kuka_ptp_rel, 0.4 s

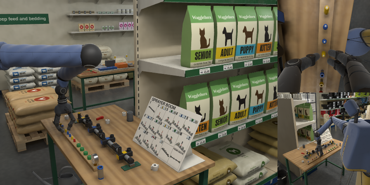R joints 98 79 -124 131 -68 -16 2, 451 -469 895, 0 0 -100, -73 69 0, 23, tips 0 -23 177, 15 22 178, -15 22 178. Torso joints 812. Base. Camera -946 -1318 1584, 93 23 -28, 24 -97 -1

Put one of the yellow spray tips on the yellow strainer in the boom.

PTP_REL {A1 -0.21, A2 -0.06, A3 -0.06, A4 -0.12, A5 0.24, A6 -0.14, A7 -0.11}
GRIP(23.5)
